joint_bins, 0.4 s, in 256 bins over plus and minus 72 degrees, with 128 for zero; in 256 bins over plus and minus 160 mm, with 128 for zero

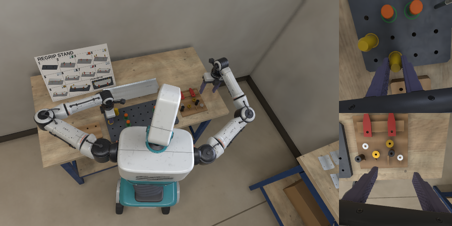R joints 99 50 -81 79 -87 107 -160, 519 -337 188, 0 0 -100, 18 -98 0, 77. L joints 88 66 -92 128 87 -87 -7, 352 261 39, 0 0 -100, -93 -36 0, 25. Torso joints 362. Base. Camera -293 88 1328, 48 -14 -87, -1 -99 15

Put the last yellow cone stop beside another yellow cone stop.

128 128 128 128 128 128 128 153 128 128 128 128 128 128 128 84 128 128 128 128
